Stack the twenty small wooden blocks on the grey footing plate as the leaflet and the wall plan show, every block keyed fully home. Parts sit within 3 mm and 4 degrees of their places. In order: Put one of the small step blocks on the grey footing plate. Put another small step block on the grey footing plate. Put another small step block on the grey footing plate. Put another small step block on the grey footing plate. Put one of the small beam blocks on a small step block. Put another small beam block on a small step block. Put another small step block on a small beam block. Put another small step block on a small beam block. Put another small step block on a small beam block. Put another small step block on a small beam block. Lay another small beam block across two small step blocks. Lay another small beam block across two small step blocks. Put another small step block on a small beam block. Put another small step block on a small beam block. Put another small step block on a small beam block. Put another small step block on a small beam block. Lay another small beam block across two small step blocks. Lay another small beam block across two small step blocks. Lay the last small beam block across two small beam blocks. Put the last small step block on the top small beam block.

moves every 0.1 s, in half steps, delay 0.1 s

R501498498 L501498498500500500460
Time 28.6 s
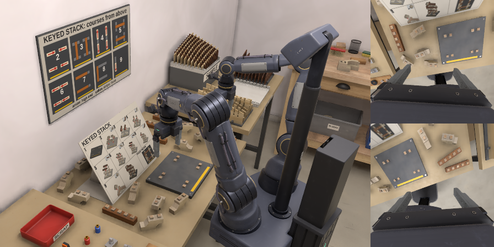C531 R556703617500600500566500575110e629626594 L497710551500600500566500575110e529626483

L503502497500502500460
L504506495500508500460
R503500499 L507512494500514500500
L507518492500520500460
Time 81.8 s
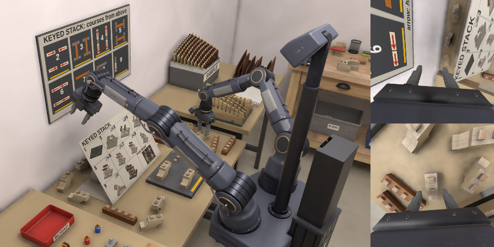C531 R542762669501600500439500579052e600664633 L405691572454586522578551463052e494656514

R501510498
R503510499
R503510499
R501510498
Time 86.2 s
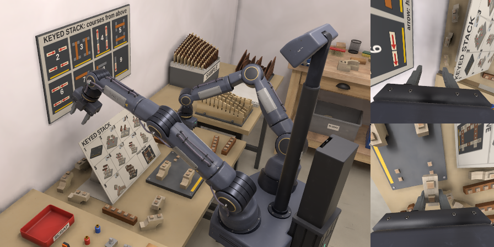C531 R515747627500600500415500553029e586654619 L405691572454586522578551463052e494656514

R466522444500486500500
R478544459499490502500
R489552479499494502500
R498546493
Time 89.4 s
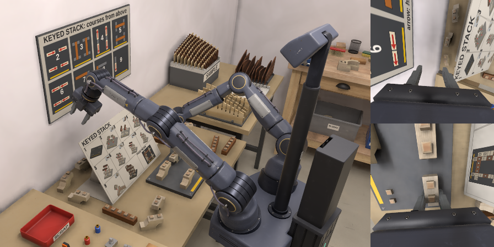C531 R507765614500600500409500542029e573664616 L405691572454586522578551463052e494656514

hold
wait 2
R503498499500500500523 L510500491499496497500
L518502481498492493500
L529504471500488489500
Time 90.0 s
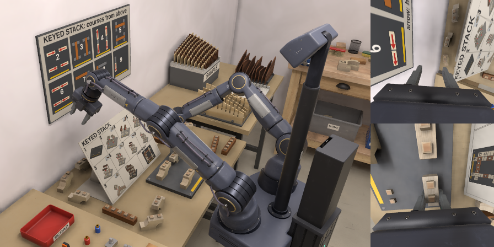C531 R507765614501600501409500542029e573664616 L405692571455587521579550464052e495656514

L539508462499484487500
R503488499 L549508453497480481500
R502474501 L554510446496476477500
R502456501 L558512441496474477500
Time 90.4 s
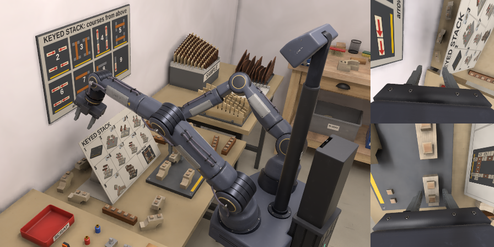C531 R507765614501600501409500542052e573663616 L411693565460590516586543471052e498649508

R503446499500502500500 L558510441496474477500
R506448507500510500500 L560510442497474475500
R506458517500520500500 L559510444497474475500
R508476523500528500500 L557512447496474477500
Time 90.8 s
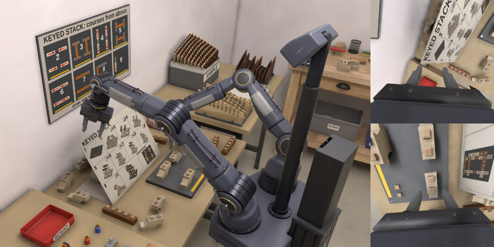C531 R508754614501600501411500545052e577658615 L425696551477597507597524491052e502643500

R513492522500532500500 L555514449496474477500
R515500523500532500500 L552518450497472480500
R513502522500532500500 L549524453498470482500
R512500524500532500500 L541532460499468487500
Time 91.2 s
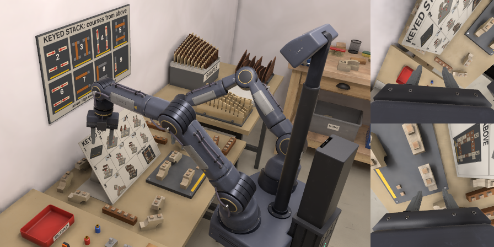C531 R510751619501600500423500564052e579656615 L436700539492600502599508511052e506639494

R512498524500534500500 L535540465499466491500
R512500524500534500500 L526542474500466496500
R510500523500532500500 L519546479500466496500
R509500525500532500500 L516550481501466498500
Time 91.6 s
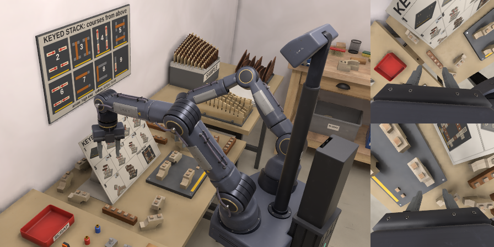C531 R512752624501600500442501581052e580656615 L444708532499600500594501535052e509636489

R509500525500532500500 L516552481500466500500
R510500523499532502500 L516550482500466500500
R512500524502532501500 L516552482500466500500
R512500524502532501500 L518552481500466500500
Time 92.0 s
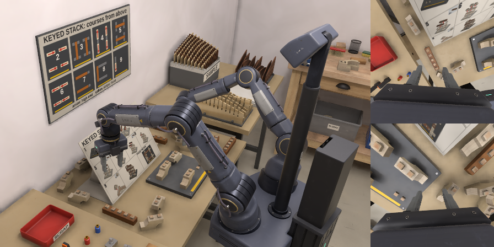C531 R514752630501600499464501593052e581656616 L447720528500600500581500559052e510636488

R512498524500532500500 L516552481500466500500
R512498524500534500500 L516552482500466500500
R512500524500534500500 L516556482500466500500
R511502521500532500500 L515568484500468500500
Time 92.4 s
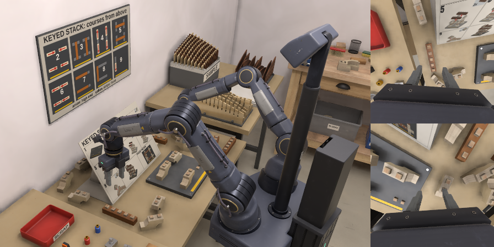C531 R515752635501600500485500599052e581655616 L449730524500600500565500576052e509636488

R511502521500532500500 L512578485499472502500
R511500521500530500500 L511582489499480502500
R512500520500528500500 L509578495500488500500
R510504517500524500500 L504564500500494500500
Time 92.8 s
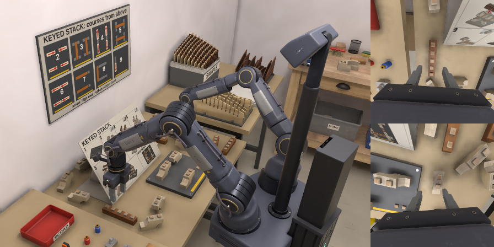C531 R518753640501600500513500599052e582656617 L452749521500600500545500589052e505640491

R509508514500518500500 L503554499
R505512509500510500500 L503536499
R503514503 L503522499502500501500
L503510499
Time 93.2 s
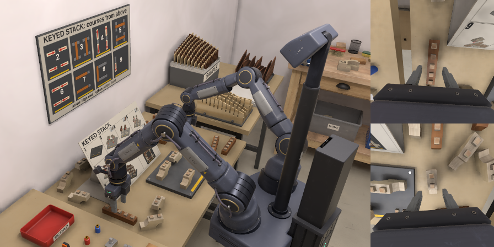C531 R519755643501600499526500597052e582656617 L452761521500600499543500590052e499645495

R503502499
hold
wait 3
R503500499
R502504501
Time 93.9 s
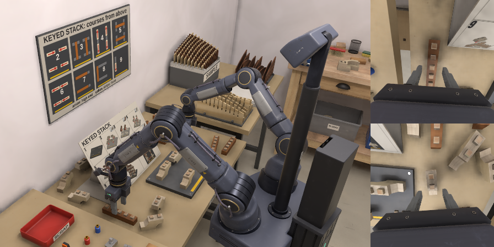C531 R519756643501600499526500597052e581657618 L453763521500600500543500590052e499646495

R502506501501502503500
R500508500
R500508500
R500510500
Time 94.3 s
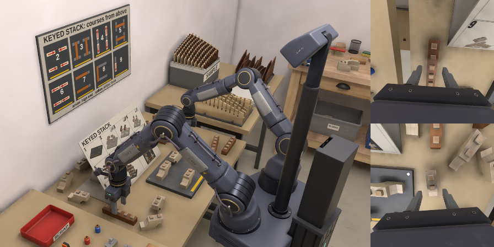C531 R519758644500600500527500596052e581657618 L453762521500600500543500590052e499646495

R500510500
R502510501
R502510501
R502512501
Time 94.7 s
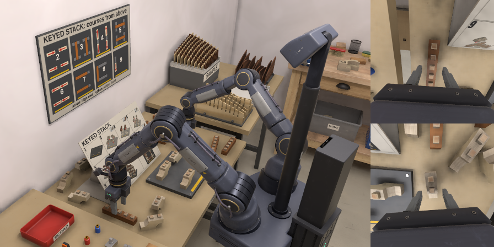C531 R518760644500600500527500596052e580659618 L452762521500600500543500590052e499646495

R501512498
R501510498
R501510498
R502510501
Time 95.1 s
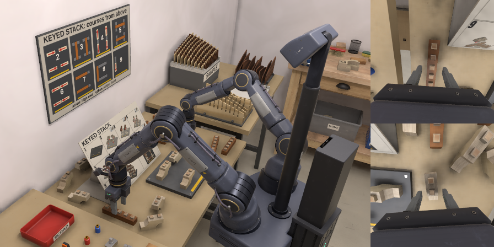C531 R518763644500600500527500596052e579660619 L453762521500600500543500590052e499646495

R502510501
R500510500
R501510498
R503510499
